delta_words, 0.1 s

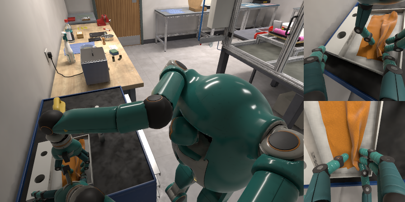R -281 591 382, 3 100 1, 94 -3 34, 24, tips 0 -22 145, 12 19 146, -12 19 146. L -303 579 309, -65 57 49, 72 28 64, 126, tips 0 75 146, 12 -74 147, -12 -74 147. Base. Camera 619, -1 60 80, 100 1 0

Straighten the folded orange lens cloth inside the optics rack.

R right 0 close 3t500503500i500500500m500500500 L left 1 down 4 near 1 tipnear 1t500499500i500500500m500500500 B500500500
